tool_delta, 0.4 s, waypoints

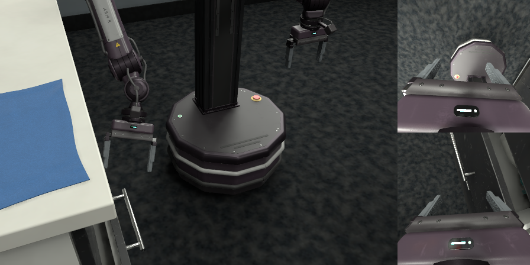R -195 730 761, -11 76 -64, -95 -27 -15, 109. L 351 617 1148, 0 100 0, -93 0 -36, 110. Camera 804, 0 63 78, 100 0 0

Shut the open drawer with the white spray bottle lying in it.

R500544515499500500501 L500500500500500500500
